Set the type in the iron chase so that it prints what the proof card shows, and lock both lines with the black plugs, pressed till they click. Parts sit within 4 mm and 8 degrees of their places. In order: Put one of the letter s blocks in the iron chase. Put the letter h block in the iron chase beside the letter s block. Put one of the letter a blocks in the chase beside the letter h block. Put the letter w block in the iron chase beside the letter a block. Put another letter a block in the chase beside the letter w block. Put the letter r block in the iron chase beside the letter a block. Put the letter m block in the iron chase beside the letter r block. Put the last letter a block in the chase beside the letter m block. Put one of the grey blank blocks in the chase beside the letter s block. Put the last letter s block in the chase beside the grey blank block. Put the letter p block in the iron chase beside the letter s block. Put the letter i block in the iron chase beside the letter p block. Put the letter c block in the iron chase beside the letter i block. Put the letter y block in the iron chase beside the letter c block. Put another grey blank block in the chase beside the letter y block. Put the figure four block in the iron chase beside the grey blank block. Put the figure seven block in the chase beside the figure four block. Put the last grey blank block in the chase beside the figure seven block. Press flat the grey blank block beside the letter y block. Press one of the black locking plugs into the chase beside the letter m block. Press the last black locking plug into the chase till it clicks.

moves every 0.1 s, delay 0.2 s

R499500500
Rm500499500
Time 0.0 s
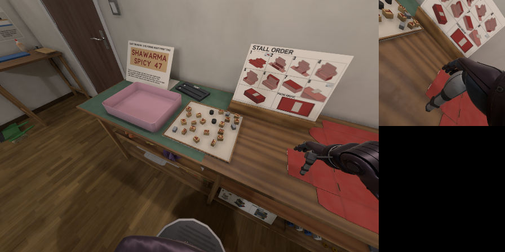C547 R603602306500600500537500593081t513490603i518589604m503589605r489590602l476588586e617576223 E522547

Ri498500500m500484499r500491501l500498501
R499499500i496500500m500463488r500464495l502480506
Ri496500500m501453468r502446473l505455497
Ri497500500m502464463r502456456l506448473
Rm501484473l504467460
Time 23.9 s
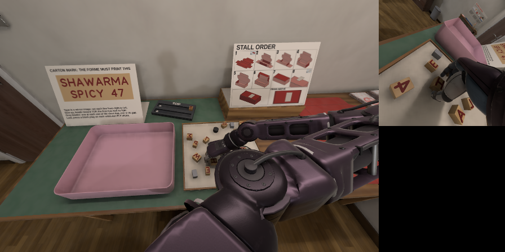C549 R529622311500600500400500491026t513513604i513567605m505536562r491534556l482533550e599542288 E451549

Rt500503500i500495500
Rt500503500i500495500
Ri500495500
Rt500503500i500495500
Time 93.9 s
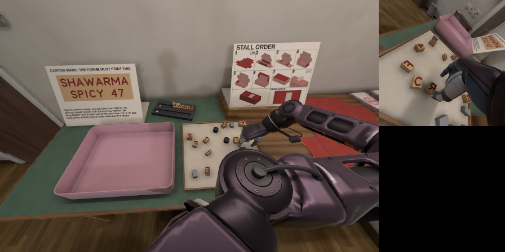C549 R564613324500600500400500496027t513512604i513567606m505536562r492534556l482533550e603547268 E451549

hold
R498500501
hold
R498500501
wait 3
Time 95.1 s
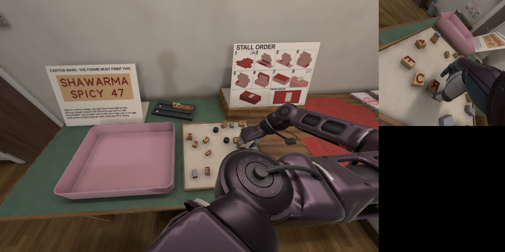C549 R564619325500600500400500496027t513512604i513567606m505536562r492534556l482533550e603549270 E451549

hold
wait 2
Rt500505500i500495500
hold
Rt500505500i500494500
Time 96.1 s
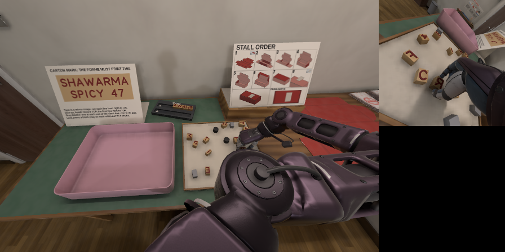C549 R564622325501600500400501497018t513518604i513561606m505536562r492534556l482533550e603551271 E451549

Rt500503499i501495498
Rt501510497i502489496m500500498r500500498l500500499
Rt502517495i503484494m500500497l500500498
R499492500t502519495i502483495r500500497l501500498
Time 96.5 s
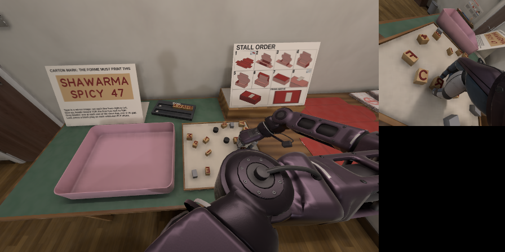C549 R564622325501600500400501497015t513519605i513556606m505536562r492534556l482533550e603551271 E451549

R499478500m500500497l501500498
R498471501m500500497r500500498l501500498
R495477503i503483494r500500498
R490486511m500500497r500500498l500500498
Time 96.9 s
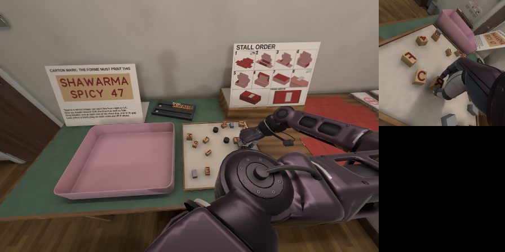C549 R564617325501600500400501496013t513520604i513555605m505537558r492534553l483533548e603548270 E451549

R483493523500501500500
R474497536500503500500m500500498r500500498l500500498
R465500546500505500500
R458500553500507499500m500501498r500500498l500501498
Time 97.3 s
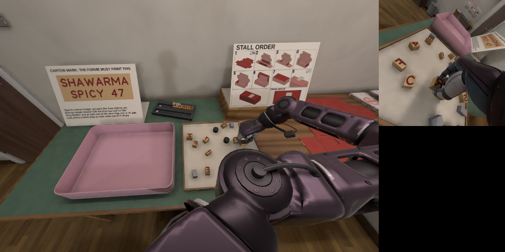C549 R561612330501600500400501497013t513520604i514555605m505537555r492534551l483533546e603547274 E451549

R454499558501510498500
R451499559501514498500
R450499557501517498500t502518495r499501499l500501499
R449500554500519498500
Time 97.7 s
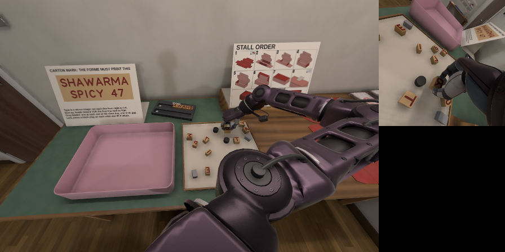C549 R546612350502600499400502506013t513520604i514555605m505537553r492534549l482534544e597548295 E451549

R450501550500522497500
R452501545500524497500
R454500542500527497500r500501499
R455499539500529497500
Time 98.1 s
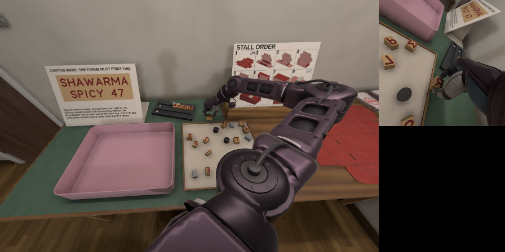C549 R527612371505600497405505530014t513520604i514555605m505538553r491534548l482535543e585549315 E451549

R455498536499531497500
R455498533499533497500
R454498531498536497500e450509528
R455499527497538497500e446505525
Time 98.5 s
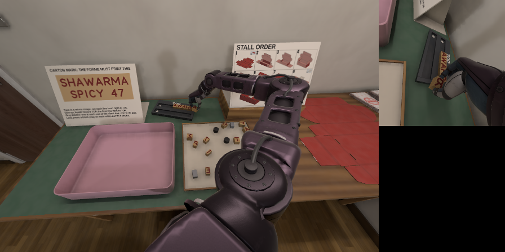C549 R509612386507599493423510563014t513520604i514555605m505538553r491535547l482535543e570553329 E451549

R455498524497540497500
R458499520497540497500
R462500515497538498500
R469503511497534499500t503518495i501484495r500501500
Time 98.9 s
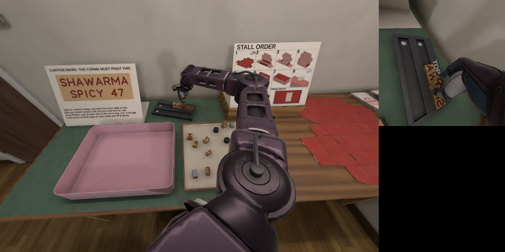C549 R491612397505599484463517592014t513520604i514555605m505538553r491535547l482535543e549555339 E451549

R476506507498528499500
R483508504498521499500
R489506502499514499500
R494503501500507500500
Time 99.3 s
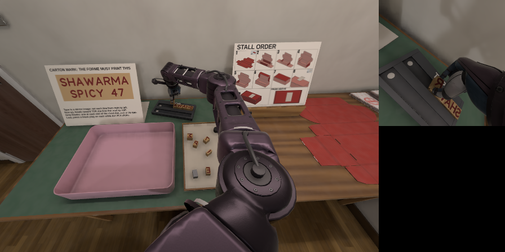C549 R478613402498598478508522597014t514520604i512555605m505538553r492536547l482535543e527557342 E451549

hold
hold
hold
hold
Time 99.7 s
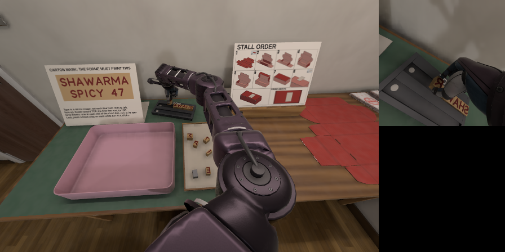C549 R475615403495597477521523595013t515520604i512555605m505537553r492536547l482535543e520558341 E451549

hold
R501498498
hold
R501498498t500517495i503483494
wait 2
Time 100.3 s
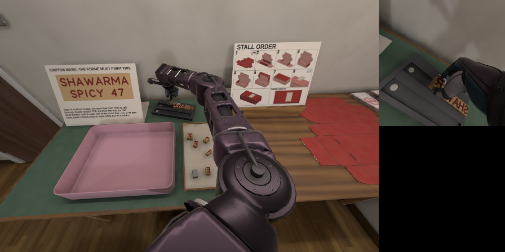C549 R475615403495597477520523595013t515520604i512555605m505537553r492536547l482535543e520558342 E451549

R502505498
R503511497
R503512497
R501509498
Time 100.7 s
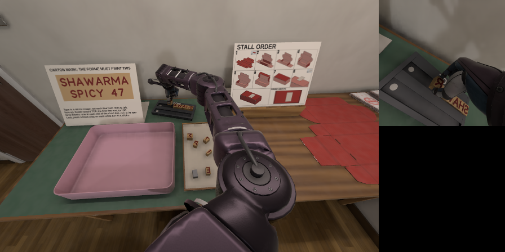C549 R476616402496597477520523595013t514520604i513555605m505538553r492536547l482535543e521558342 E451549

R501504500
R500502502501501500500
R500500501504501499500
R500500498508500498500
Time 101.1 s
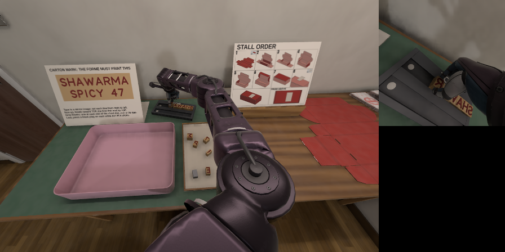C549 R476619403495597478520523595013t514520604i513555605m505538553r492536547l482535543e521560341 E451549

R501500496510500498500
R500501496510500498500
R499501495511500498500
R499502494511500498500
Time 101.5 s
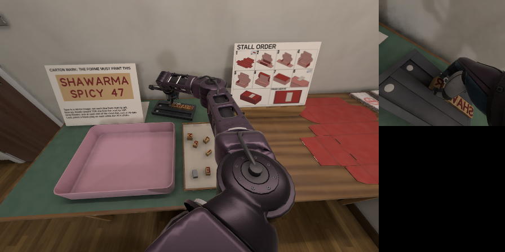C549 R476620403498599489521511597014t513520604i513555605m505538553r492536547l482535543e524561342 E451549

R503502494508500498500
R505502495
R505501497
hold
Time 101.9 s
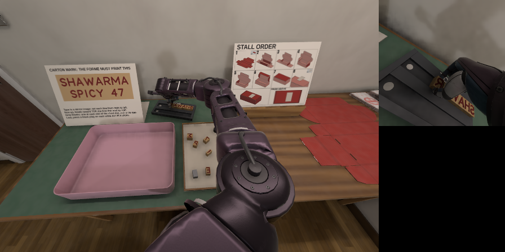C549 R477621401500600500521500598013t513520604i513555605m505538553r492536547l482535543e527561341 E451549

hold
R500498498t500513497i502487496e500496500
R500497498t500504499i501496499
Rt500499500i500501500
Rt500497500i500503500
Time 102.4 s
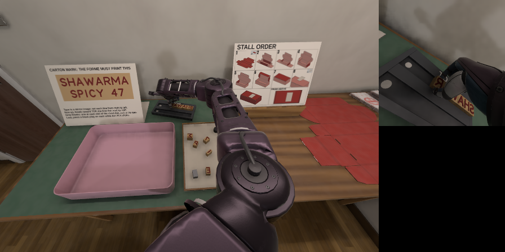C549 R477621401500600500521500598014t513520604i513556605m505538553r492536547l482535543e528560341 E451549

R500497499t500495500i500504500
R500495499t500491500i500509500m500499504r500500501l500500502
R501485499t500495500i500507500m500499506r500498505l500499503
R501476498t499497500m500499506r500499504l500498505
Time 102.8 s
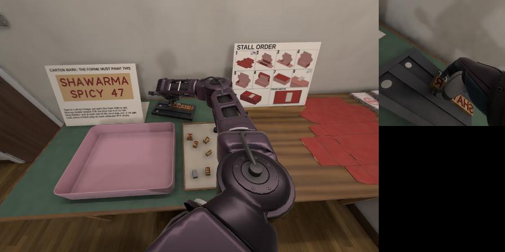C549 R477621401500600500521500598018t513518604i513559605m505538553r492536547l482535543e528560342 E451549

R502476498500499500500t499500500m500500505r500497504l500499503
R502484497500497500500m500500504r500498503
R502491494500491499500r500499503l501500501
R503495490500485498500l501500501
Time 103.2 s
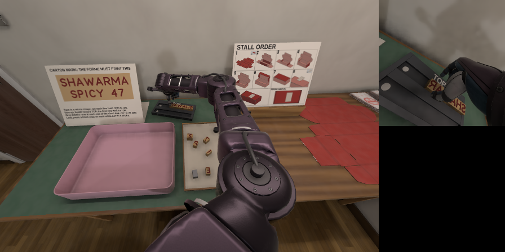C549 R478614401500600500521500598026t513512604i513566605m505536560r492534552l482533547e530558342 E451549

R506498486500479496500l500500501
R507499482500474495500r500501501l500500501
R508500479500469495500l500500501
R508500477500466495500l500500501
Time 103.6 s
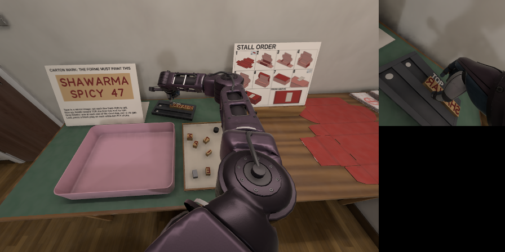C549 R479612398503600500503500600026t513512604i513566605m505536562r492533554l482533548e537556341 E451549

R509500477501465495500l500500501
R509500477502465495500
R510500477503466496500
R510499477503465496500
